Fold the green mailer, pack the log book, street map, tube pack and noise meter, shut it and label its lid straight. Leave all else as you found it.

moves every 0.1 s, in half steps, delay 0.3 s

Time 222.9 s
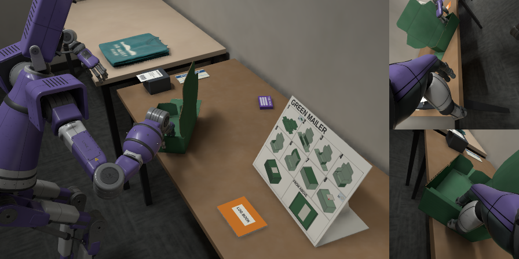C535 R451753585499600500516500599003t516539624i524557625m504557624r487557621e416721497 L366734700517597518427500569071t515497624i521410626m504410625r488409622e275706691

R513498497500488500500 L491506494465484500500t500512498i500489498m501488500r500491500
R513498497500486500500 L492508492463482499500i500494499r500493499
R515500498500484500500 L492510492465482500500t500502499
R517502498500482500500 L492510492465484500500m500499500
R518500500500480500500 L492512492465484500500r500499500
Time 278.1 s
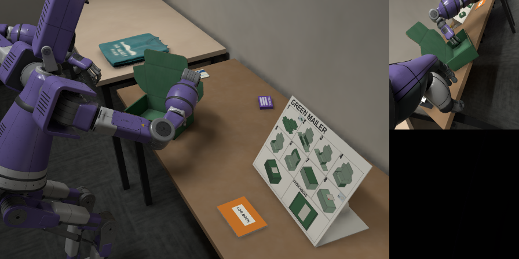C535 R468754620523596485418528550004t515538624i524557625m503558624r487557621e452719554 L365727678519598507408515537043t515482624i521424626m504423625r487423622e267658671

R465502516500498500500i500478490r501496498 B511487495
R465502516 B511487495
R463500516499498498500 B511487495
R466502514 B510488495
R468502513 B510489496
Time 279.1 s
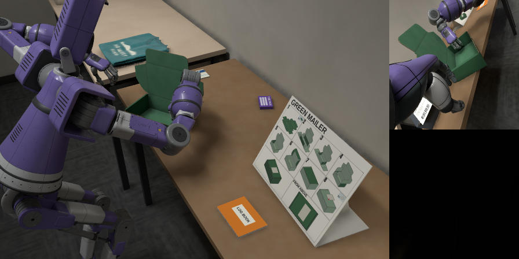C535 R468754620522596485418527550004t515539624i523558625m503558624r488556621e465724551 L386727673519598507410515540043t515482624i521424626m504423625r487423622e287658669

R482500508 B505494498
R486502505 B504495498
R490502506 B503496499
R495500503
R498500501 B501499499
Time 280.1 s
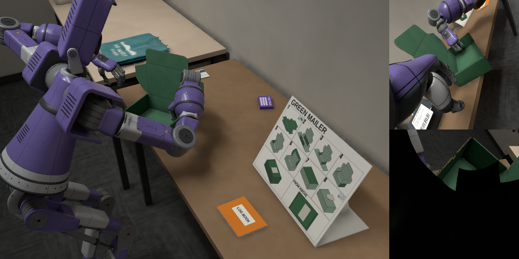C535 R468754620522596484418527550004t515538624i523558625m503558624r488557621e470725551 L393727671519598506410515541043t515482624i521424626m504423625r487423622e295658668

R514500512500506500500e509486506
R520500517500508500500e513476507
R524498518499508498500e512478511
R526498521499510498500e506484518
R527500525500510498500
R528500528500512498500
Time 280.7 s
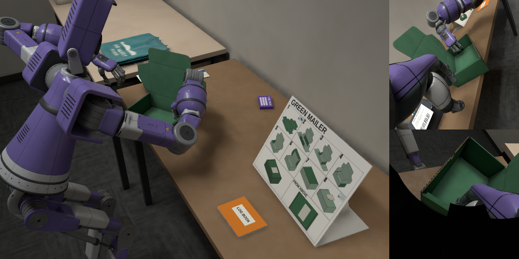C535 R471754622521596484420526553004t515538624i523557625m504558624r487557621e471723552 L393727671519598507410515541043t515482624i521424626m504423625r487423622e295658668

R530500528499512498500
R532500529499512498500
R532502529500512498500
R531502526500512498500
R531500526498512500500
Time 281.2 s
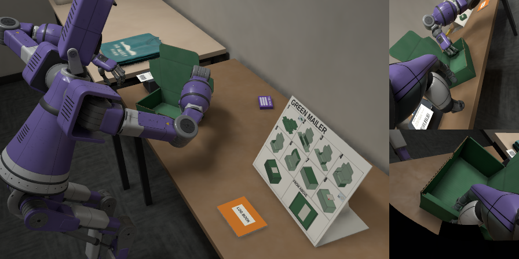C535 R479753629519596482425527561004t515538624i523557625m504558624r487557621e472719557 L393727671519598507410515541043t515482624i521424626m504423625r487423622e295658668

R529498526499512498500t506537480i497478489
R527500525499512498500
R525500523499510498500
R521500522500510498500
R518500519500508498500
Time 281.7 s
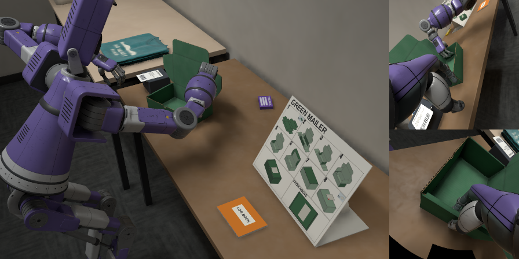C535 R487754636517596480432527568004t514538624i521557625m504558624r487557621e471715565 L393727671519598506410515541043t515482624i521424626m504423625r487423622e295658668

R517502515499508498500
R510502509
hold
hold
R500500500
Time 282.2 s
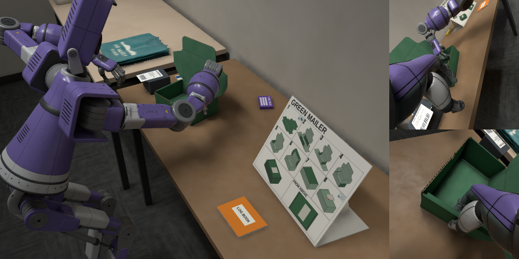C535 R492754641516596478437527573004t514538624i520557625m503558624r487557621e470712571 L393727671519598506410515541043t515482624i521424626m504423625r487423622e295658668

Rt505529486i500483493m501493497r500498499
R502500500t501510497i500494498m500498499r500499500
R502498500t500499500i500501500m500501500r500501500
Rt500499500i499501500m500501500r500501500
Rt500499500i499502500m500502500r500502500
R500500500500500500500t500499500i500502500m500503500r500503500
Rt500494499i500506499m500506500r500506500
Rt501486499i501511500m500511501r500510500
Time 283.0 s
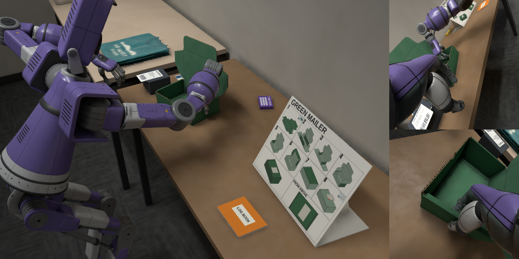C535 R492753641516596478437527573008t514536625i520559625m503559624r487558621e470711571 L393727671519598506410515541043t515482624i521424626m504423625r487423622e295658668

Rt501483500i501515500m500516501r501511500
Rt501484501i501515501m500516501r501512500
Ri500508500m500509500r500511500
Rt500496500m501502500
hold
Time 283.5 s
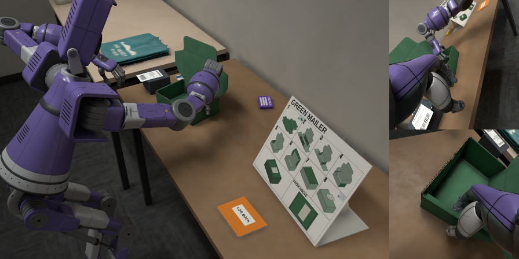C535 R492753641516596478437527573027t514527624i520568625m503568625r487567621e470711571 L393727671519598506410515541043t515482624i521424626m504423625r487423622e295658668

hold
hold
R500498500
R500496500
R500494498
R502494499
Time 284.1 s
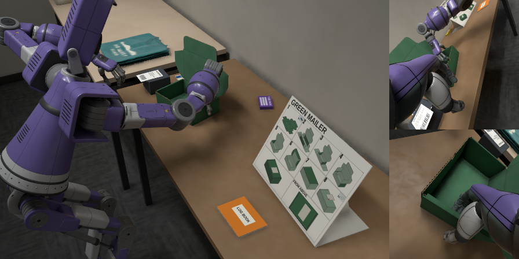C535 R492753641516596478437527573049t515515624i521579625m504579625r487579621e470711571 L393727671519598506410515541043t515482624i521424626m504423625r487423622e295658668

hold
R500498500
hold
hold
R500464498t500498500i500502500m500502500r500502500
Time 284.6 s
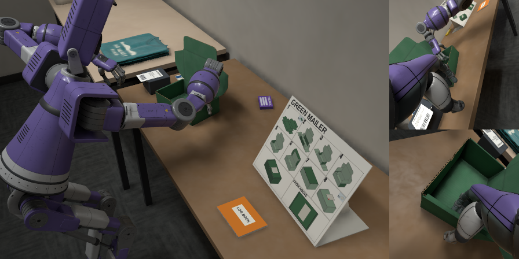C535 R492752641516596478437527573049t515515624i521579625m504579625r487579621e471711571 L393727671519598506410515541043t515482624i521424626m504423625r487423622e295658668

R501428496500502500500t500492500i500508500m500508500r500508500
R501410486502512499500t500487500i500513500m500513500r500513500
R500418473504522499500t500483500i500516500m500516500r500515500
R500440457504528499500t500483499i500516500m500517500r500516500
R499466444504532499500t500486499m500514500r500514500
R499480428504534499500i500508499m500509500e517522414
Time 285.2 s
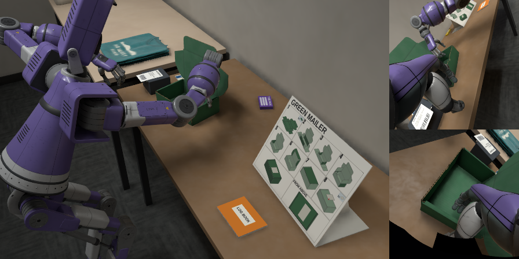C535 R492740639516596478440527575064t515508625i521587625m504587625r487587621e473707570 L393727671519598506410515541043t515482624i521424626m504423625r487423622e295658668

R498486415504534499500r500504500
R498488407504534501500t500498500
R498492407506534501500
R502494408506534499500
R506498411504532499500
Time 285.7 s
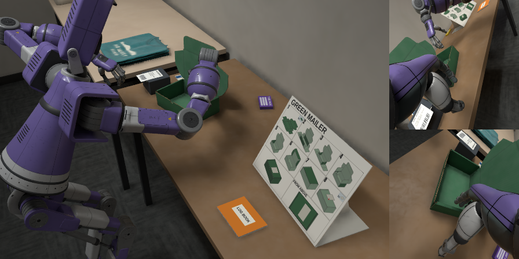C535 R492730623512597479464524590096t515489623i521605624m504606626r487606622e477710551 L393727671519598506410515541043t515482624i521424626m504423625r487423622e295658668

R509500414504532499500
R510502416504534499500
R511504414504532501500
R510504410504532501500
R512504410504532499500
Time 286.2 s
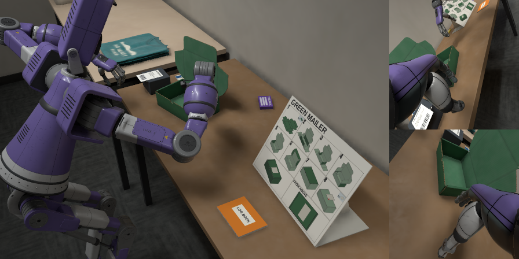C535 R492729602507598481490519598096t515488623i521606624m504606626r487607622e475715525 L393727671519598506410515541043t515482624i521424626m504423625r487423622e295658668

R516504409504534499500
R519506406504534499500
R518506412504532499500
R516506426504528499500e448420411
R512504441504520499500e456434438
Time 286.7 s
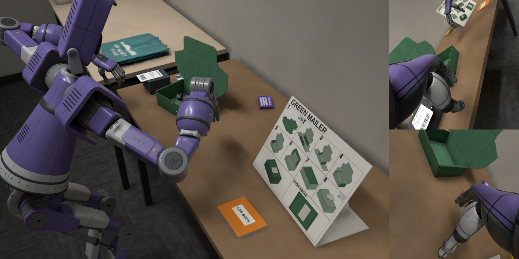C535 R496730577503599485523514596096t515488623i521606624m504606626r487607622e466711499 L393727671519598506410515541043t515482624i521424626m504423625r487423622e295658668

R510504451502516499500e463492466
R512506443502520499500e463554485
R517510424504528499500
R522510413504532499500
R523512409504534499500
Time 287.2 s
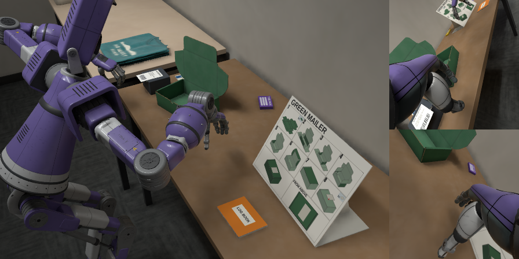C535 R499731560501599489543510590096t515488623i521606624m504606626r487606622e453698480 L393727670519598506410515541043t515482624i521424626m504423625r487423622e295658668

R524512411502532500500
R521512415502530500500
R522516413502528499500
R524520413502524499500
R525522416502522500500
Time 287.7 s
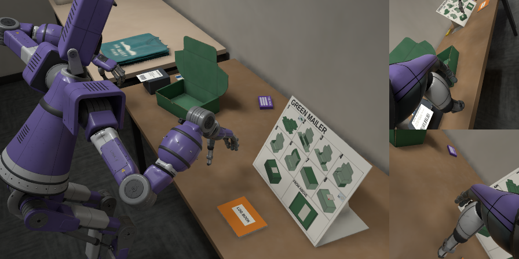C535 R505733538500600494567505574096t515488623i521606624m504606626r487607622e441717478 L393727671519598506410515541043t515482624i521424626m504423625r487423622e295659668

R524524417502520500500
R526526418500520498500
R528528418502522499500
R528528418502522499500
R526530420502522499500
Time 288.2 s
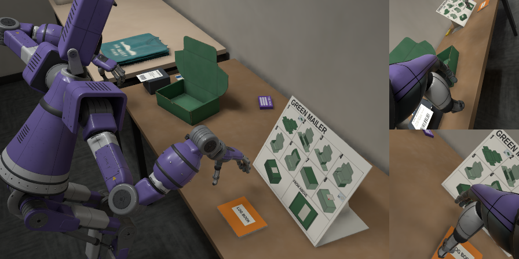C535 R511738515499600497581502558096t515488623i521606624m504606626r487607622e432724478 L393727671519598506410515541043t515482624i521424626m504423625r487423622e295658668

R520526435502518499500
R511514466500510500500
hold
hold
hold
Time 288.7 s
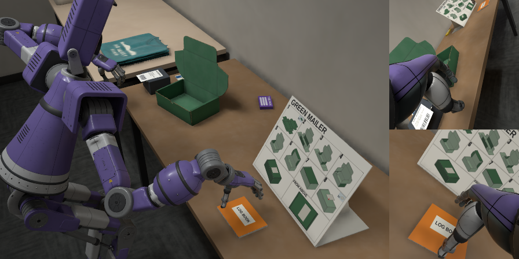C535 R518746495500600500591500542096t515488623i521606624m504606626r487607622e430727478 L393727670519598506410515541043t515482624i521424626m504423625r487423622e295658668

hold
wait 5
Rt501496499i500505499m500502499r500501500
Rt500488495i500513493m500509495r500506497
Rt499482489i500516490m500513491r501512493
Rt500481486i500514488m500520485r500520486
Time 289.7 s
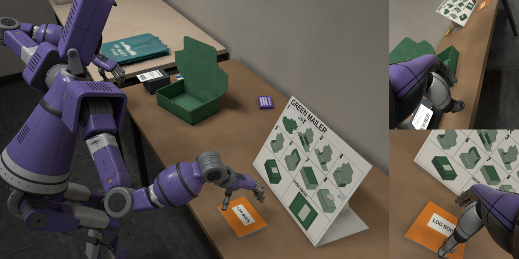C535 R518746494500600500591500541096t515488623i521606624m504606626r487607622e430727478 L393727671519598506410515541043t515482624i521424626m504423625r487423622e295658668

Rt499487489i500513488r501514489
Rm500510492r500508493
Rt497498497r500506495
hold
R500502500t502503502i500496504m500497503r500497503
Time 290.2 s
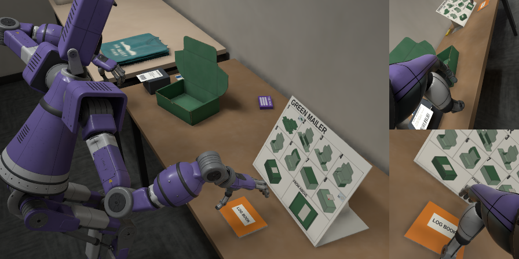C535 R518746494500600500591500541096t514465608i521627609m504628610r488626609e430727478 L393727671519598506410515541043t515482624i521424626m504423625r487423622e295658668

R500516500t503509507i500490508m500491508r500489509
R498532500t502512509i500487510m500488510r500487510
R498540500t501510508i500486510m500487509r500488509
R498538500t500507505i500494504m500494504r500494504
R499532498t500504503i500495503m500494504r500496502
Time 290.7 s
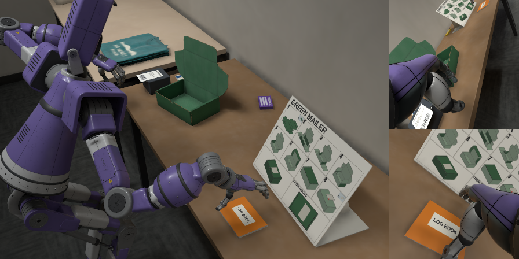C535 R518748494500600500591500541096t515469611i521623613m504624614r488623612e429727479 L393727671519598506410515541043t515482624i521424626m504423625r487423622e295658668

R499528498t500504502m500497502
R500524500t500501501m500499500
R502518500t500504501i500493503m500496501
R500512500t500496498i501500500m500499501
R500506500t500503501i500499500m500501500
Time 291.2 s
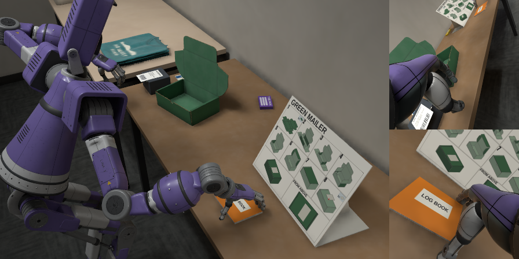C535 R517757493500600500591500541096t515480619i521612621m504613622r488613618e427730480 L393727671519598506410515541043t515482624i521424626m504423625r487423622e295658668

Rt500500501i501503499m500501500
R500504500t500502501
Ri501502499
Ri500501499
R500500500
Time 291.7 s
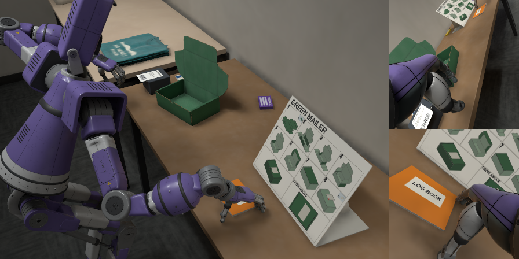C535 R518759494500600500591500541096t515482620i521611621m504613622r488613618e426731481 L393727671519598506410515541043t515482624i521424626m504423625r487423622e295658668

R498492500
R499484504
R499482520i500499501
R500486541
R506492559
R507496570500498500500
